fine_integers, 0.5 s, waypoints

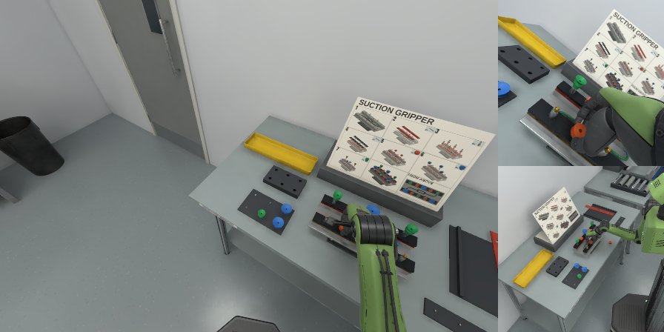R 472 -245 969, 0 0 -100, 95 -32 0, 21, tips 15 28 124, 24 64 125, 6 64 125, -10 42 57. Base. Camera 128 13 1597, 66 11 -74, 17 -99 0
47184,-24477,96914,25490,18324,-63,2052,1475,2821,12425,2362,6375,12545,612,6371,12543,-1000,4173,5707,0,0,0

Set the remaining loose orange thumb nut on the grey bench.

47170,-24475,97611,25491,18310,-75,558,1601,3655,12229,2296,5985,12451,590,5912,12369,-998,4206,5625,11,0,-1
